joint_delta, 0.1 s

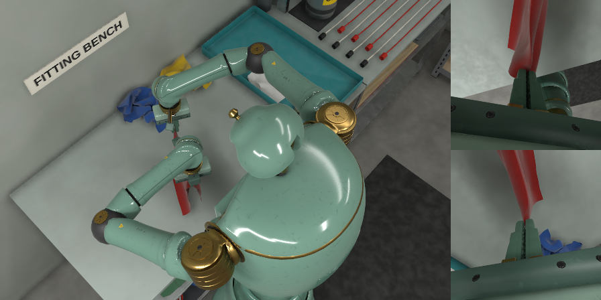R joints 92 17 -102 78 118 -91 -61, 547 -75 977, -4 1 -100, 53 85 -1, 2. L joints 72 20 -86 119 105 -117 105, 362 27 977, 3 -3 -100, -52 -85 1, 3. Torso joints 402. Base. Camera -143 450 2330, 33 -37 -87, -74 -67 1

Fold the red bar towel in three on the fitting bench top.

R529532487565512502606502 L512534522519531493406502 B500500500
